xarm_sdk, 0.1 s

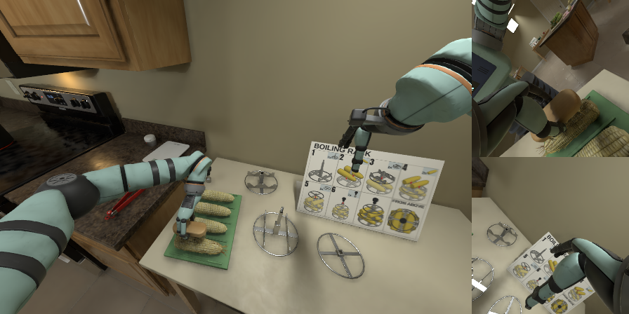R 397 -303 1231, 0 1 -100, 94 -34 0, 81, tips 13 -10 103, 18 89 104, 3 89 105. L 395 116 970, -16 1 -99, 95 -26 -16, 38, tips 13 -13 104, 17 -63 105, 3 -63 105. Base. Camera 117 -9 1448, 80 -7 -60, -8 -100 0
right.set_servo_cartesian([397.1, -303.0, 1230.7, -179.8, -0.4, 69.8])
right.set_gripper_position(850)
right.move_thumb(12.6, -10.3, 103.3)
right.move_index(17.8, 89.0, 104.3)
right.move_middle(3.4, 89.5, 105.3)
left.set_servo_cartesian([395.3, 115.7, 970.3, -170.8, 2.2, 74.9])
left.set_gripper_position(399)
left.move_thumb(12.6, -12.8, 104.3)
left.move_index(16.9, -63.0, 105.3)
left.move_middle(3.3, -63.4, 105.0)
base.move(0.0, 0.0, 0.0)

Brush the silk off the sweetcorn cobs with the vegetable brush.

right.set_servo_cartesian([397.4, -303.0, 1230.6, -179.9, -0.4, 69.8])
left.set_servo_cartesian([395.9, 118.2, 954.6, -171.0, 2.1, 74.8])
left.set_gripper_position(245)
left.move_thumb(14.5, -42.7, 95.4)
left.move_index(17.4, -42.4, 100.0)
left.move_middle(3.4, -53.0, 102.0)
